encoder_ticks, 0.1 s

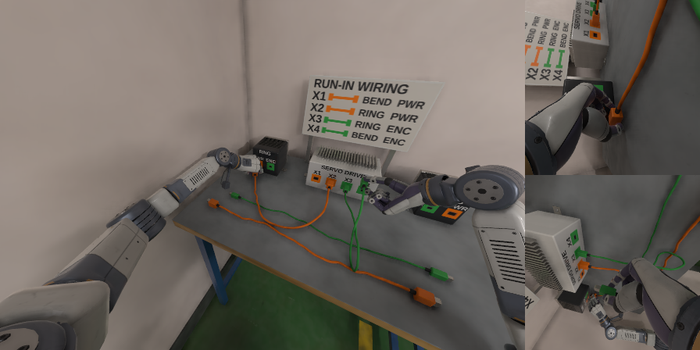R joints 43 34 -15 111 68 -91 172, 595 -157 177, 64 76 -11, -9 -6 -99, 5, tips 18 32 125, 16 59 126, 6 45 63, -10 43 56, -22 42 51. L joints 59 35 -48 62 84 -45 -82, 776 249 19, 65 8 -76, -24 96 -11, 17, tips 15 -24 124, 15 -70 125, 7 -44 74, -10 -40 66, -21 -39 59. Torso joints 631. Base. Head 16 36. Camera 134 24 498, 78 22 -59, 28 -96 0
2535,2435,1874,3316,2824,1012,4007,5,18,32,125,16,59,126,6,45,63,-10,43,56,-22,42,51,2724,2446,1503,2753,3007,1536,1111,17,15,-24,124,15,-70,125,7,-44,74,-10,-40,66,-21,-39,59,631,0,0,2048,2231,2458

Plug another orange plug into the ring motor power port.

2535,2434,1874,3316,2824,1012,4007,0,20,51,119,19,40,118,6,45,63,-10,43,55,-22,42,51,2724,2446,1503,2753,3007,1536,1111,12,15,-28,124,15,-66,125,7,-43,73,-10,-40,66,-21,-40,59,631,0,0,2048,2231,2458
